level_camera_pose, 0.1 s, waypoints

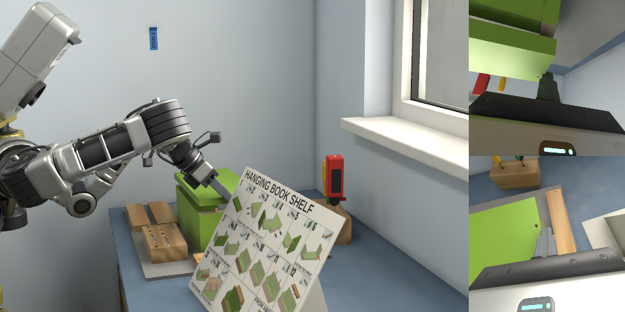R -28 454 1568, 66 74 14, 25 -4 -97, 0. L -116 451 1869, 67 70 23, -30 -2 95, 0. Base. Camera 613, -1 22 98, 100 3 0
R493613642566574514525496403000 L471613717567570523470498595000 B500500500

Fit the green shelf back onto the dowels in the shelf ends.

R491612646564574521529502404000 L473612712569570518474501597000
